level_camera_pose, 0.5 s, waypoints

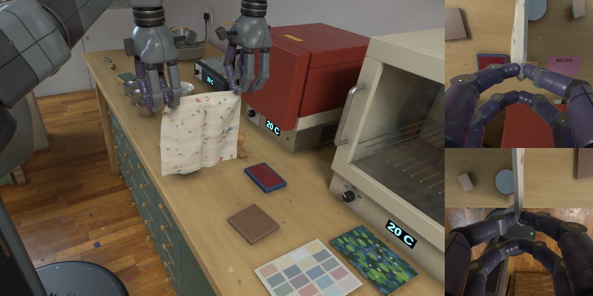R -126 321 649, 5 100 4, 51 1 -86, 0, tips 21 -10 173, 22 7 172, -22 6 172, -22 -7 172. L 69 319 760, -5 100 -2, -50 0 87, 0, tips 21 12 174, 22 -7 172, -22 -7 171, -22 6 171. Camera 568, 3 56 83, 100 -5 0
R468580412505600504551501414000t500500500i500500500m500500500r500500500 L517580440495600498450500587000t500500500i500500500m500500500r500500500

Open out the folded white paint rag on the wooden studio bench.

R468580412505600503550500413000t501523488i500469481m500469482r500531481 Lt501477487i500530481m500529483r500471483
